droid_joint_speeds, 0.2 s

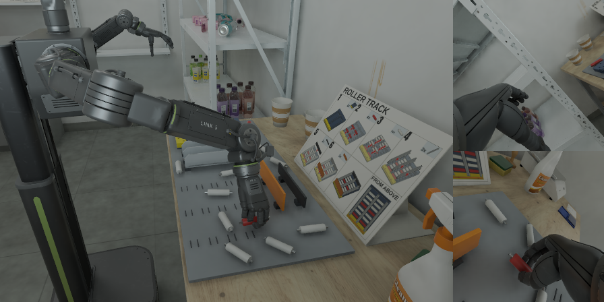R joints 100 68 -127 81 70 -69 107, 490 -537 38, -1 17 -98, 8 -98 -17, 13, tips 12 26 104, 20 52 105, 6 51 105, -8 34 52, -18 33 47. L joints 132 116 -103 130 78 -68 16, 390 440 281, 31 0 -95, -95 0 -31, 81, tips 13 10 103, 18 -89 104, 3 -90 105, -11 -90 102, -24 -88 86. Torso joints 787. Base. Camera 252 -1100 541, 25 85 -46, 96 -28 0

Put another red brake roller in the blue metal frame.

[0.23, -0.13, 0.17, 0.23, -0.06, -0.27, -0.23, 1.00, -0.002, -0.021, 0.009, 0.000, 0.005, 0.004, 0.000, 0.006, 0.000, 0.000, 0.000, -0.006, -0.003, 0.000, -0.009, 0.00, -0.01, -0.01, -0.01, 0.00, 0.01, 0.00, 0.00, 0.000, 0.000, 0.000, 0.000, 0.000, 0.000, 0.000, 0.000, 0.000, 0.000, 0.000, 0.000, 0.000, 0.000, 0.000, 0.000, 0.000, 0.000, 0.00]
